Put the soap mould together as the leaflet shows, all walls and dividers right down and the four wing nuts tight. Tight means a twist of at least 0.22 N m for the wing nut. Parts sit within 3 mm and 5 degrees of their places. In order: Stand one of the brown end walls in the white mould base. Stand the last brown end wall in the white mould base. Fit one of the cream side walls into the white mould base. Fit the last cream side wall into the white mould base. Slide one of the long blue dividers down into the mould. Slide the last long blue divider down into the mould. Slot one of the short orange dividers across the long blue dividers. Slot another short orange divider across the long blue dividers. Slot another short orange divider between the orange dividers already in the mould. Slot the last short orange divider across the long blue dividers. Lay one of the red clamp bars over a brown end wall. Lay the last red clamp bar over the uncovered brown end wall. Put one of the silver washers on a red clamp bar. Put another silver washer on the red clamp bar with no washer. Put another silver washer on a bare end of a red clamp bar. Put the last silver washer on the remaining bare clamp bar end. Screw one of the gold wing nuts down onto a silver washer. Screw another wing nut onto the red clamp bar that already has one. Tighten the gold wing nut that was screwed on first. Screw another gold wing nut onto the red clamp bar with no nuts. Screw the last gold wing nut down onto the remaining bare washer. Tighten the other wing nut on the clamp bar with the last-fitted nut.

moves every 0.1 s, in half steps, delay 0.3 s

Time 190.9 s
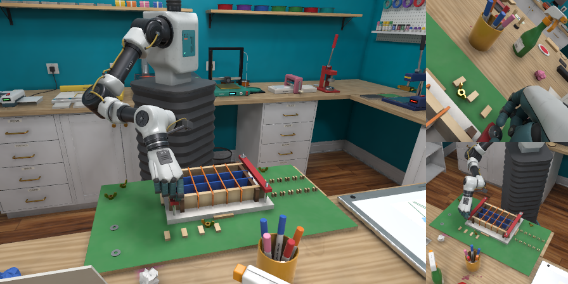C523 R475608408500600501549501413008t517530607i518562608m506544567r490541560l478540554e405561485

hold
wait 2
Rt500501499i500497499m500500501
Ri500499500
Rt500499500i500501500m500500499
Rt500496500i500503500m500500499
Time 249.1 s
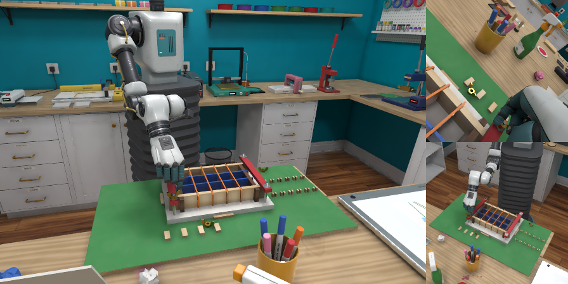C523 R476603417501600500549500413024t515517624i515570625m506543574r490540566l478539560e432573509

R462496492i499509501
R460496508i498508500
R469496525
R481496533
R491496526i499495500
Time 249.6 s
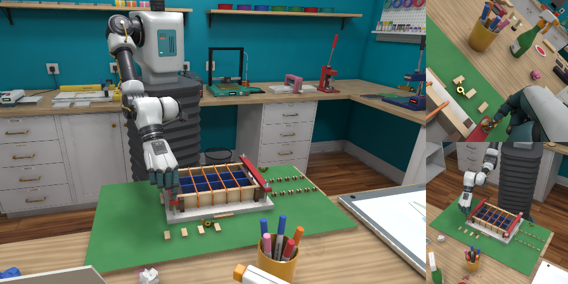C523 R471603411501600500549500413029t515517624i516579626m506543574r490540566l478539560e429570504

Ri500491500
Ri500488500
Ri501487499
R500496508i501486499
R501496516i502486499
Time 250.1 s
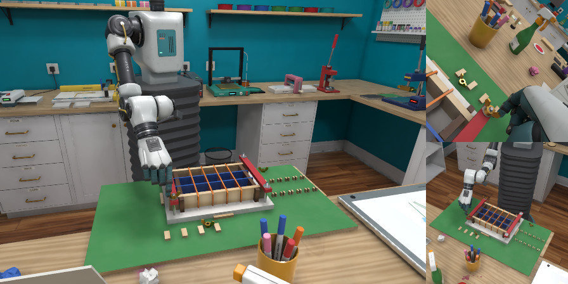C523 R468603415501600500549499413032t515517624i514586625m506543574r490540566l478539560e425574508

R505496526i502486499
R513496527i502485499
R521498523
R519498519i504483498
Ri504483498
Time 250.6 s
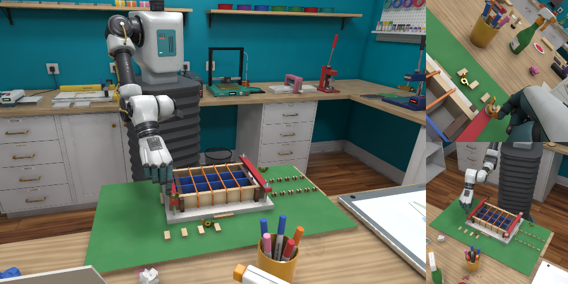C523 R468603417501600499548499413030t515517624i513582625m506543574r490540566l478539560e425575509

Ri504483498
Ri504483498
R512496512i504482498
R504496506i505482498
R494496500i505482497
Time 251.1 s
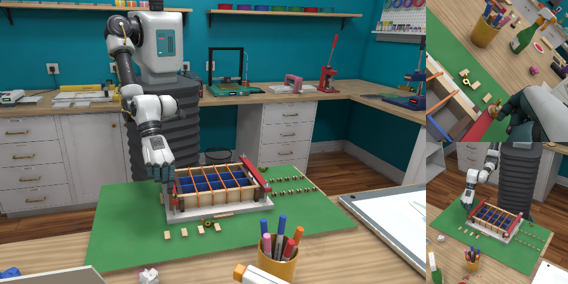C523 R469603418500600499547499412029t515517624i513579625m506543574r490540566l478539560e427575511

R490488494i505483497
R492476492i503488498
R492462506500494500500i499504501
R489456528500488500500i497513503
R482466561500476500500i497514502
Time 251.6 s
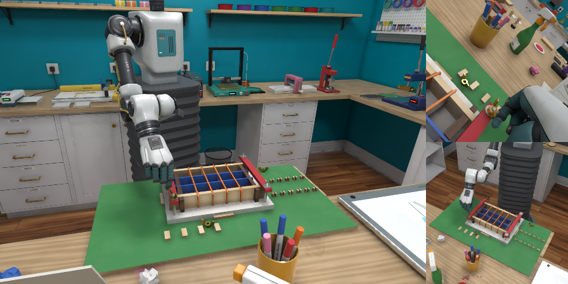C523 R468601417501600500548500413020t515517624i518562623m506543574r490540566l478539560e426575509

R474486591500468500500
R472496607500462500500i499504500
R472496611502462500500
R472496609502462500500
R474500603502462500500
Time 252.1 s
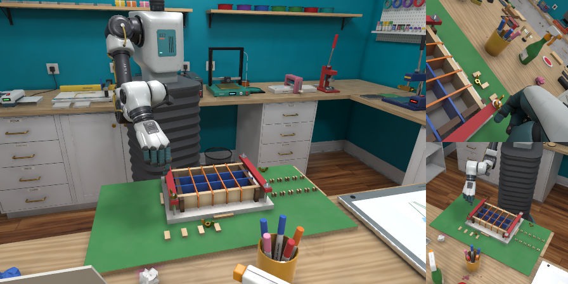C523 R464595430501600499564499423027t515517624i515575625m506543574r490540566l478539560e419579513

R479508585502470500500
R486514559502478500500
R495512534
R500504512
hold
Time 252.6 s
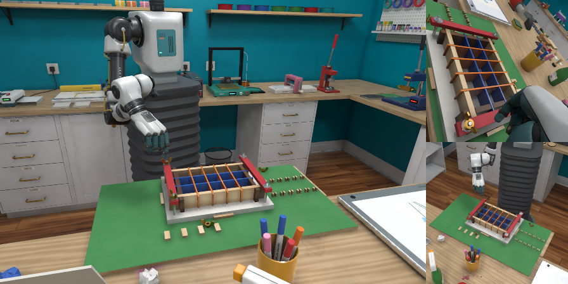C523 R456596455501600499584499446028t515517624i515576625m506543574r490540566l478539560e403585527

hold
hold
hold
R502498502
hold
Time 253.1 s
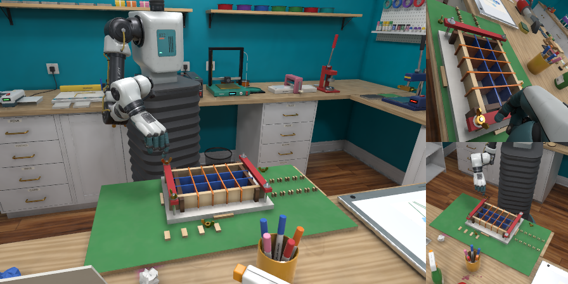C523 R456597458501600500586499449028t515517624i515576625m506543574r490540566l478539560e400586529

R504500500
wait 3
R504506504500498502500
R508516504
R506522504
R502520502
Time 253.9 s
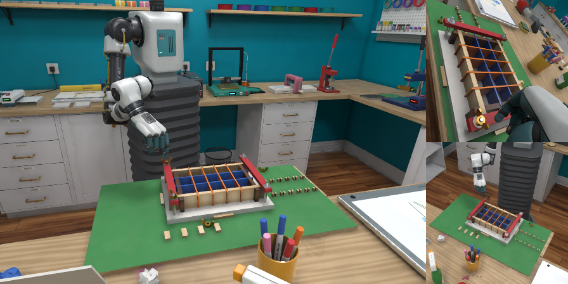C523 R456598458501600500586500449028t515517624i515576625m506543574r490540566l478539560e400586529

R488512506
R476502509
R475498519
R485496531
R498498538i501495500
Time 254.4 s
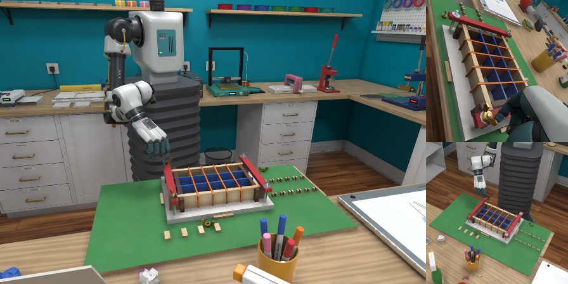C523 R455603459500600500586500449028t515517624i515576625m506543574r490540566l478539560e400587532

R512498539i502492500
R525498529i502491500
R533498519i503491500
R528498511
Ri502500500
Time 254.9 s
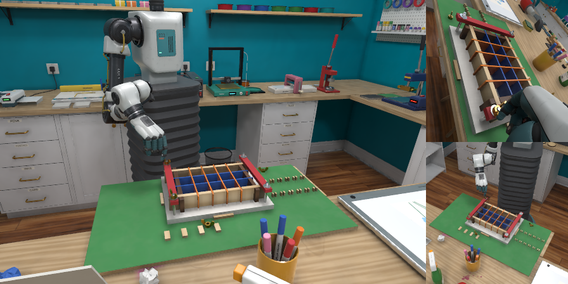C523 R454602465500600500586500449028t515517624i514576625m506543574r490540566l478539560e399588539

Ri501503500
Ri500505500
R504500498i500507501
R514500495i500508501
R524500491i499510501
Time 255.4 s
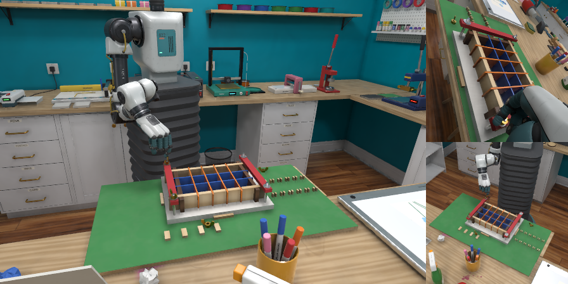C523 R457602467500600500586500449024t515517624i516569625m506543574r490540566l478539560e404589541

R525500481i499512501
R519500473i498513501
R511500478i498513501
Ri497513501
R504498494i497513501
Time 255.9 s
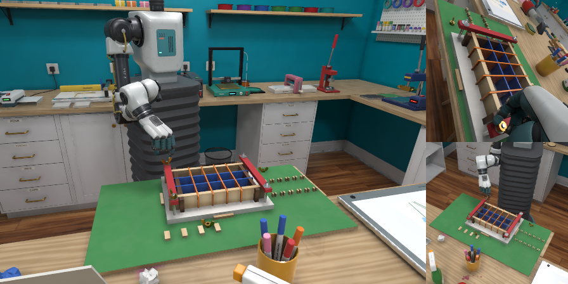C523 R460602465500600500586500450025t515517624i517571625m506543574r490540566l478539560e408588539

Ri497512500
hold
R502496490
R501496486
R501496486i497506500
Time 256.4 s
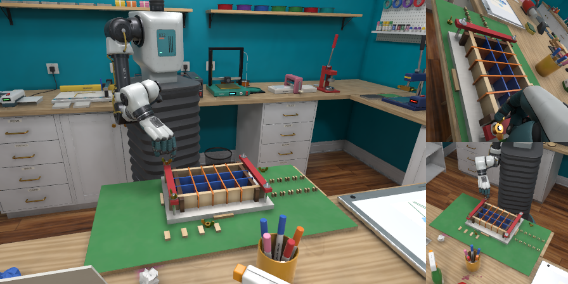C523 R461603463500600501587500450029t515517624i515578626m506543574r490540566l478539560e409588537

Ri497505500
Ri497504500
hold
Ri498503499
Ri498503499
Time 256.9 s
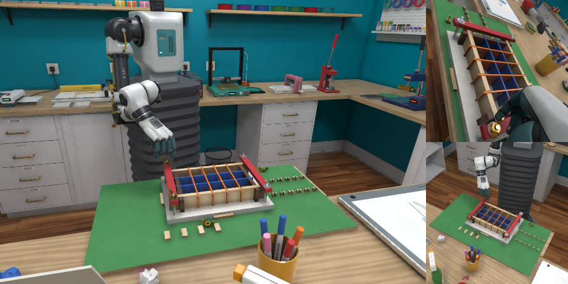C523 R461603461500600501587500450029t515517624i515579626m506543574r490540566l478539560e408588535

Ri498502499
R498496490
R495496486i498502500
R495494486i498502500
Ri498501500
hold
Ri498500500
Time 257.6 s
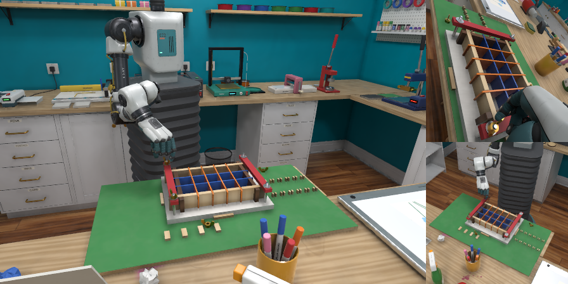C523 R460603460500600501587500450029t515517624i515578625m506543574r490540566l478539560e406587534

Ri498499500
hold
R498496496i498499500
R492496492i498499500
R486496489i498498500
R488496492498502502500
hold
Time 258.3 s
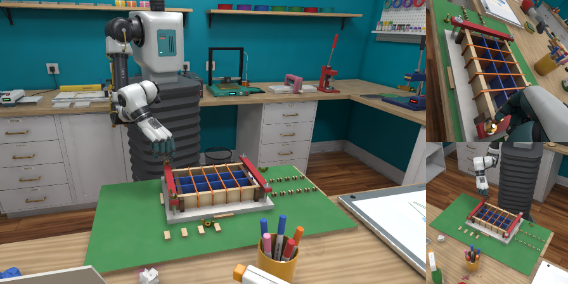C523 R460603460500600501587500450029t515517624i515578626m506543574r490540566l478539560e406587533

Ri498495499
hold
Ri499494499
Ri499494499
Ri499493499
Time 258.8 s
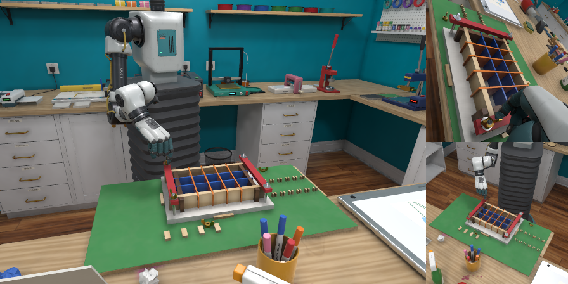C523 R459603459500600500587500450029t515517624i515580626m506543574r490540566l478539560e403587532

R492496498
R484496497i499493499
R484496499
R488496500i500492499
Ri500490499
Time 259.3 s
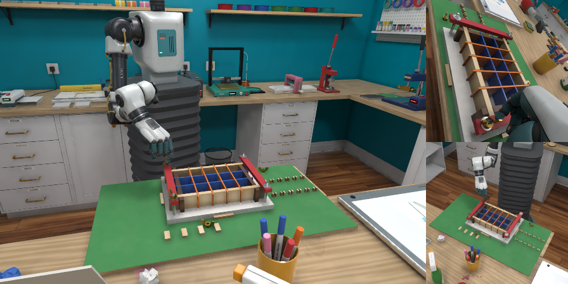C523 R458603458500600500587500450029t515517624i515579625m506543574r490540566l478539560e403587532

hold
Ri500489499
Ri500488499
hold
R490496506i500487499
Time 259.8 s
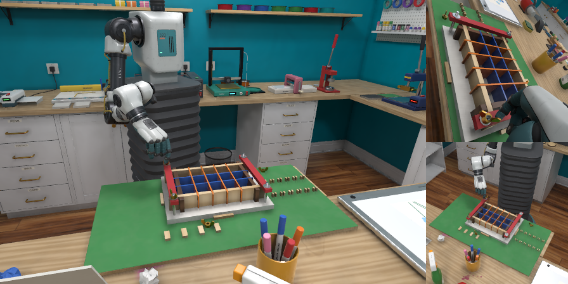C523 R457603458500600500587500450029t515517624i515580625m506543574r490540566l478539560e400587532

R480498511
R477498513i501486498
Ri501483498
R488498508i502479497
Ri502476497
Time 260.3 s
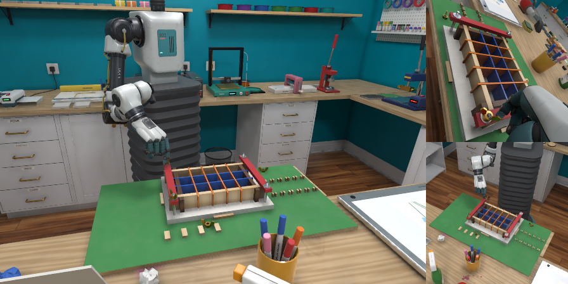C523 R455602459500600500587500450031t515517624i514583626m506543574r490540566l478539560e398587532

Ri502474497
Ri502472496
Ri502471495
R490498506500500502500i503469495
Ri503468494
Ri504467494
Ri504466493
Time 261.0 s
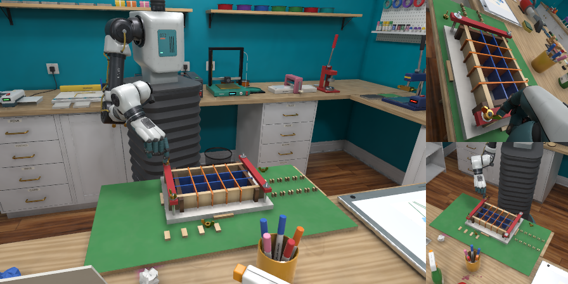C523 R455602459500600500587500450032t515517624i514585625m506543574r490540566l478539560e396587533

Ri504465492
Ri504464492
Ri504463491
hold
R488498510
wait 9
